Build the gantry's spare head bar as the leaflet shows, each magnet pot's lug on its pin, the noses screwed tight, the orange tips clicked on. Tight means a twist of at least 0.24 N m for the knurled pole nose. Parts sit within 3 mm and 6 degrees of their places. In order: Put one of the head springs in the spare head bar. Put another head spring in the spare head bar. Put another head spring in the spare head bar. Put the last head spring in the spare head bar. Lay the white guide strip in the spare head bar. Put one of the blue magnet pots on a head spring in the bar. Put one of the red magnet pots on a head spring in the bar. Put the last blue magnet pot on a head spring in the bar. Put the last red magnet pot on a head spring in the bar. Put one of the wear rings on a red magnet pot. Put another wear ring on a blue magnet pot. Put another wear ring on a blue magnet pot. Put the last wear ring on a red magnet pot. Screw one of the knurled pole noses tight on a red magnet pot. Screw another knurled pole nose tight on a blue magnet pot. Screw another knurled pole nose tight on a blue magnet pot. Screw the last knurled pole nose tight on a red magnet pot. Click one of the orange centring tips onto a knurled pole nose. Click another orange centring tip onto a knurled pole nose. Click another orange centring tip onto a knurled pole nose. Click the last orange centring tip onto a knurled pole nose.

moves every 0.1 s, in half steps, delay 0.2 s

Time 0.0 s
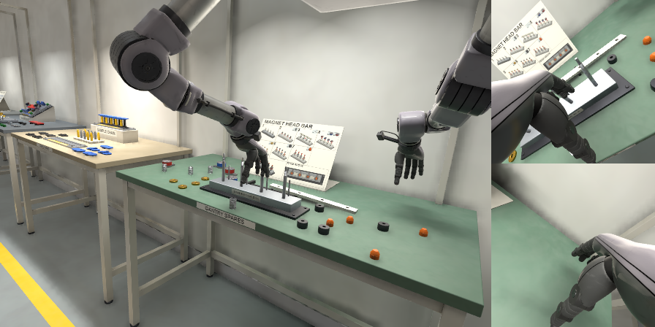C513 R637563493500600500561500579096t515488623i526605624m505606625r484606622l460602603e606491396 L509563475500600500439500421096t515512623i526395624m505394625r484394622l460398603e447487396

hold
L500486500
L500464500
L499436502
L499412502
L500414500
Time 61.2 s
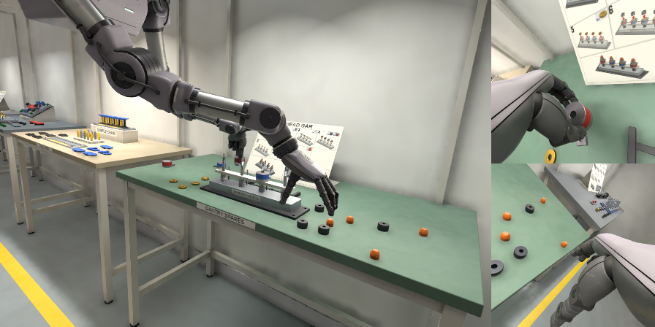C513 R539563419500600500595500470096t515488623i526605624m505606625r484606622l460602603e438491415 L498566563500600500495500400039t514480624i523425625m505425626r488457555l472460551e415505546

L529478442498572499500
L530476441498572499500
L530476441498574499500
L530476441498574499500
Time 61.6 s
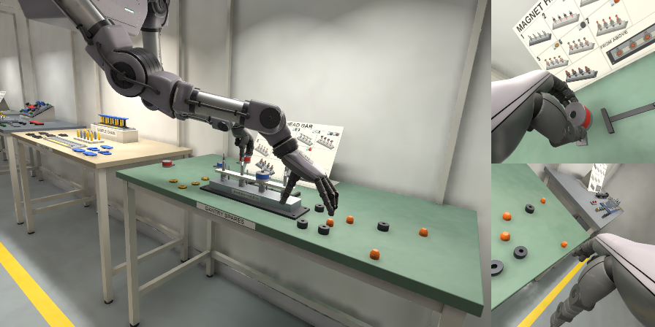C513 R539563419500600500595500470096t515488623i526605624m505606625r484606622l460602603e438491415 L503562551499600500446500416039t514480624i523425625m505425626r488457555l472460551e409505543

L529478442498572499500
L527478441498572499500
L528478440497572501500
L530476441497572501500
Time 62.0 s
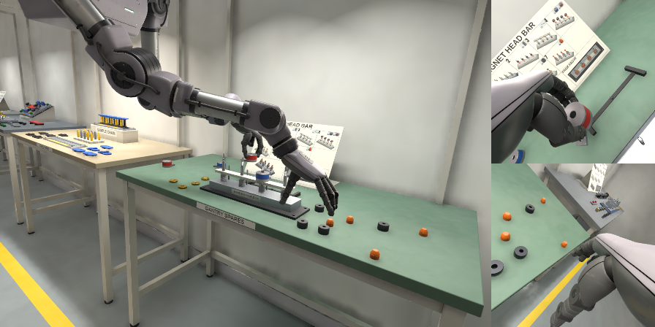C513 R539563419500600500595500470096t515488623i526605624m505606625r484606622l460602603e438491415 L509558538500600501411500453039t514480624i523425625m505425626r488457555l472460551e407505544

L531476442497572501500
L530476441497572501500
L530474441497574501500
L530474441497574501500
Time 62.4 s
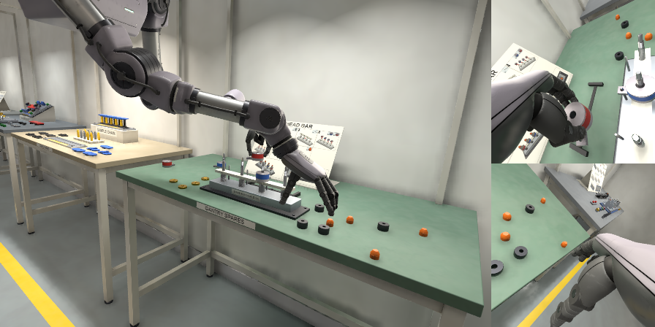C513 R539563419500600500595500470096t515488623i526605624m505606625r484606622l460602603e438491415 L515553527500600501400500502039t514480624i523425625m505425626r488457555l472460551e412505546

L530476441497572501500
L531476439497574501500
L530476441497572501500
L530474441497572501500
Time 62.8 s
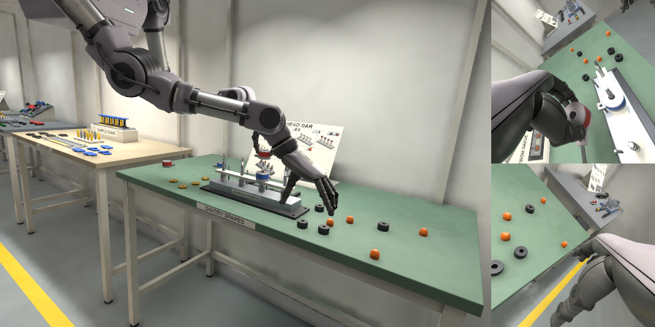C513 R539563419500600500595500470096t515488623i526605624m505606625r484606622l460602603e438491415 L521549514500600501415500552039t514480624i523425625m505425626r488457555l472460551e424505546

L529474438496574502500
L531476439498574503500
L530478441499572502500
L531484439499572502500
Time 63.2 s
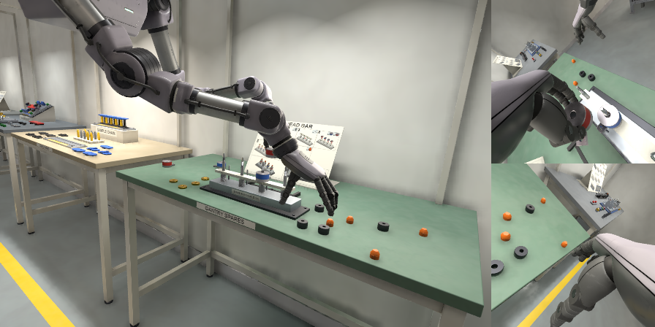C513 R539563419500600500595500470096t515488623i526605624m505606625r484606622l460602603e438491415 L526545502500600501452500588039t514480624i523425625m505425626r488457555l472460551e441504539

L529490438499570502500
L529500442499568502500
L522512453499564502500
L513520471499548502500t505464487
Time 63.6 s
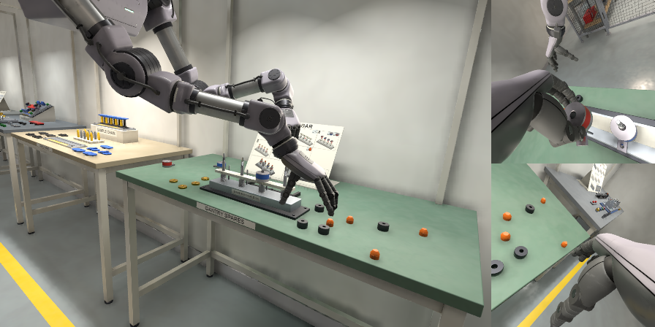C513 R539563419500600500595500470096t515488623i526605624m505606625r484606622l460602603e438491415 L532542490500600500500500600039t514480624i523425625m505425626r488457555l472460551e458499523

L506520487500530500500
L501512498501514498500
hold
L502498501500500500500
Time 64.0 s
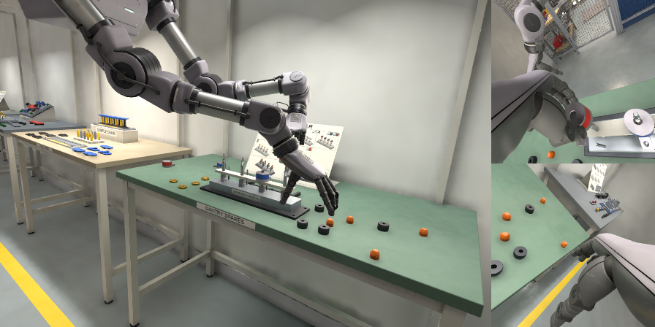C513 R539563419500600500595500470096t515488623i526605624m505606625r484606622l460602603e438491415 L535547485500600500530500595039t515480624i523425625m505425626r488457555l472460551e466495515

hold
hold
hold
hold
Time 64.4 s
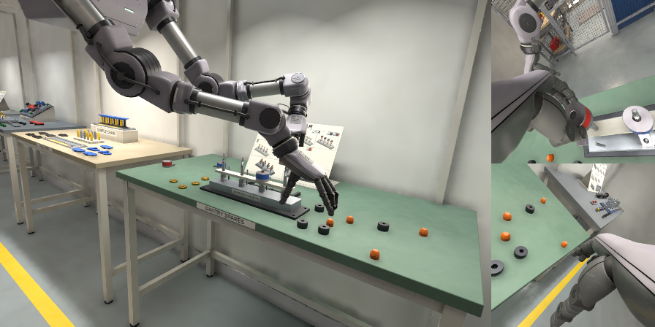C513 R539563419500600500595500470096t515488623i526605624m505606625r484606622l460602603e438491415 L535547485500600500531500595039t515480624i523425625m505425626r488457555l472460551e467495515

L501504498
L503512499
L503524499
L502534501
L500552500
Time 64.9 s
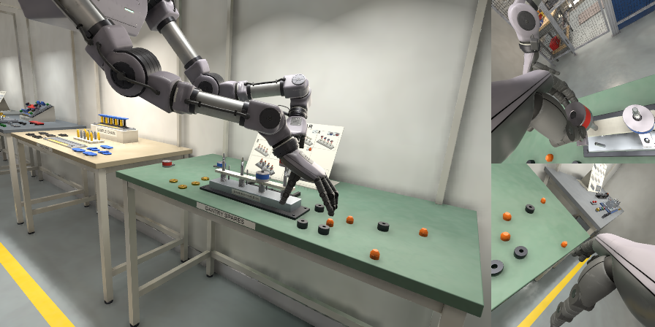C513 R539563419500600500595500470096t515488623i526605624m505606625r484606622l460602603e438491415 L535550485500600500531500595039t515480624i523425625m505425626r488457555l472460551e467494514

L500564500
L500556500
L500536500
L500514500
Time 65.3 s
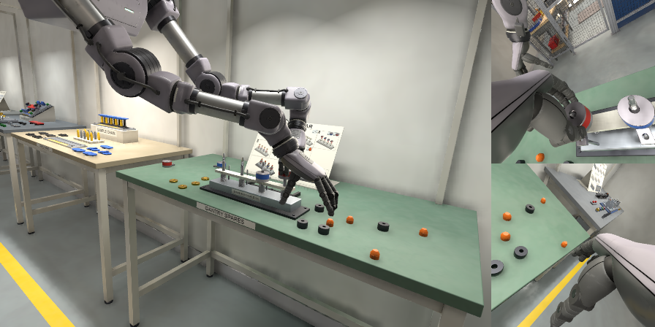C513 R539563419500600500595500470096t515488623i526605624m505606625r484606622l460602603e438491415 L535562485499600500531500595039t515480624i523425625m505426626r488457555l472460551e469493512

L500504500
hold
hold
hold
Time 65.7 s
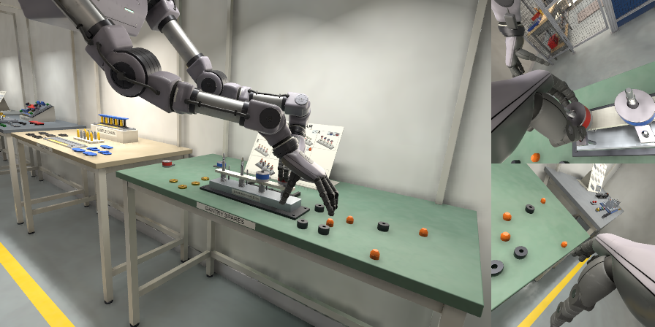C513 R539563419500600500595500470096t515488623i526605624m505606625r484606622l460602603e438491415 L535564485500600500531500595039t515480624i523425625m505425626r488457555l472460551e470492511

hold
L503498499
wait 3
L503502499
L503508499t503472492i499515497m500515495
L501512498t501490498i500505499m500505498
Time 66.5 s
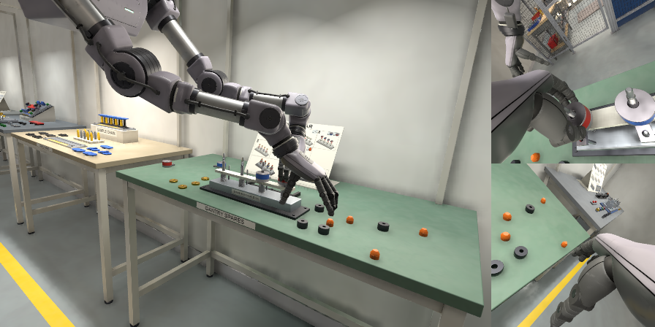C513 R539563419500600500595500470096t515488623i526605624m505606625r484606622l460602603e438491415 L535564485500600500531500595039t515480624i523425625m505426626r488457555l472460551e470492511

L500510500t499500500i500499500m500499500
L502506501t499500500
Lt499500500i500499500m500499500
Lt500500499
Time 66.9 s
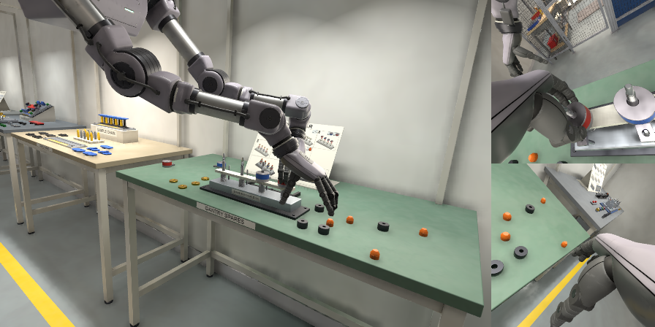C513 R539563419500600500595500470096t515488623i526605624m505606625r484606622l460602603e438491415 L535566485500600500531500595043t515482624i523424625m505424626r488457555l472460551e471491511

L500500500t500502500i500498500m500497500
Lt501508500i501494500m500493500r500501503l500501502
L500494500t500508500i501490500m500492500r500501505l501502505
L500472500t500505500i501494500m500496500r500501505l501502506
L499444502500498500500t500501500i500499500m500500499r500501506l500501505
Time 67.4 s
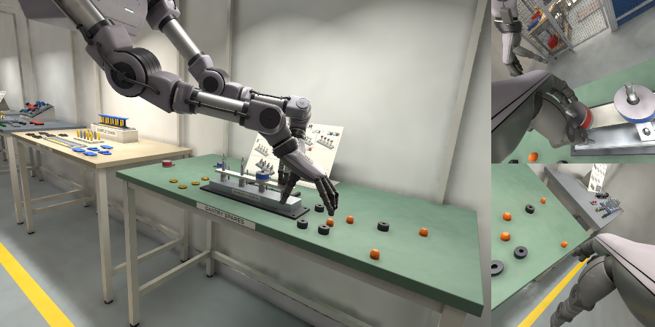C513 R539563419500600500595500470096t515488623i526605624m505606625r484606622l460602603e438491415 L536566485500600500531500595052t515486624i524419626m505419626r488458557l472461552e471491511

L494410513500486500500i500503500r500501505l500500504
L484398533500472500500t500501500i500501500m500499500r500501504l500500502
L465432575500452500500
L449480609499436502500r500500501
